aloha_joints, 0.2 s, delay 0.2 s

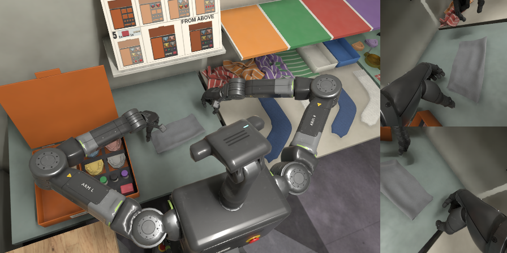R joints 117 49 -124 112 -104 43 -135, 487 -174 898, -10 0 -99, 90 42 -9, 25, tips 14 19 124, 15 74 125, 6 44 74, -10 40 66, -21 39 59. L joints 103 45 -108 114 71 -49 42, 464 105 884, -9 1 -100, -80 59 8, 74, tips 15 -2 127, 21 -91 126, 4 -91 125, -12 -92 121, -27 -93 108. Torso joints 250. Base. Camera -114 215 1901, 46 -23 -86, -34 -94 7
[1.791, 0.790, -1.880, 1.991, 1.235, -0.852, 0.731, 0.77, 0.015, -0.002, 0.127, 0.021, -0.091, 0.126, 0.004, -0.091, 0.125, -0.012, -0.092, 0.121, -0.027, -0.093, 0.108, 2.044, 0.860, -2.160, 1.958, -1.808, 0.752, -2.352, 0.26, 0.014, 0.019, 0.124, 0.015, 0.074, 0.125, 0.006, 0.044, 0.074, -0.010, 0.040, 0.066, -0.021, 0.039, 0.059, 0.250, 0.000, 0.000, 0.000]

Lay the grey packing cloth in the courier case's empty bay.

[1.754, 0.727, -1.886, 1.949, 1.285, -0.715, 0.478, 0.72, 0.015, -0.002, 0.125, 0.021, -0.087, 0.126, 0.004, -0.088, 0.125, -0.012, -0.089, 0.121, -0.028, -0.091, 0.108, 2.034, 0.857, -2.162, 1.953, -1.815, 0.746, -2.349, 0.26, 0.014, 0.019, 0.124, 0.015, 0.075, 0.125, 0.006, 0.044, 0.075, -0.010, 0.040, 0.066, -0.021, 0.040, 0.059, 0.252, 0.000, 0.000, 0.000]
